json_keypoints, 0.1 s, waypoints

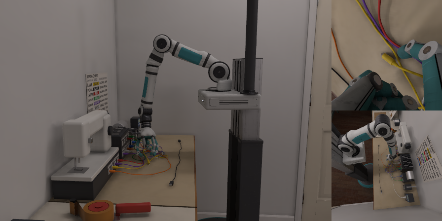R 467 38 58, -7 41 -91, -45 -83 -34, 42, tips 0 26 110, 37 -12 146, -15 -17 75, -23 32 146, -27 -9 147. Base. Camera 384 1657 561, -1 -99 -15, -100 1 0
{"arm": {"points": [474.7, -11.6, 167.1, 481.0, 63.2, 68.4, 452.8, 11.8, 47.3], "thumb": [0.0, 26.3, 110.3], "index": [36.7, -11.6, 146.4], "middle": [-14.5, -16.7, 75.4], "ring": [-22.9, 31.6, 146.3], "little": [-27.3, -9.0, 146.7]}, "base": [0.0, 0.0, 0.000]}

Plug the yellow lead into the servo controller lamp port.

{"arm": {"points": [473.8, -10.1, 168.2, 480.8, 63.5, 68.5, 452.4, 10.8, 47.7], "thumb": [0.0, 27.4, 107.5], "index": [36.1, -12.3, 146.1], "middle": [-14.4, -16.8, 77.7], "ring": [-23.0, 31.6, 146.2], "little": [-27.7, -8.7, 146.6]}, "base": [0.0, 0.1, 0.000]}
